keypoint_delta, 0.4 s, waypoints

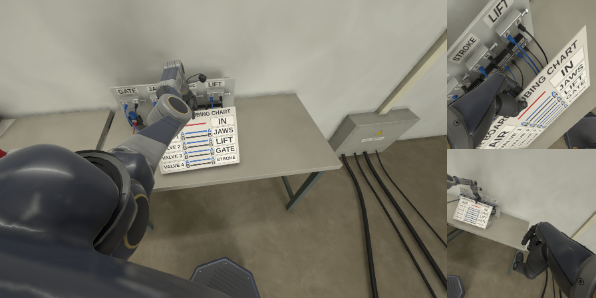R 583 242 10, -39 90 22, -6 -26 96, 10, tips 18 30 106, 17 65 108, 7 44 74, -10 40 66, -21 39 59. L -146 577 651, 8 87 -48, -10 -47 -88, 0, tips 15 -41 124, 22 -54 124, 5 -51 125, -11 -48 119, -27 -51 110. Base. Head 28 52. Camera 1675, 0 79 61, 100 0 0

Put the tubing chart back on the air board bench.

R500500501499498504499501496t500500500i500499500m500500500r500500500l500500499 L503498493494508513495506514t498465481i497521489m500509495r500505497l500499500 B500500500
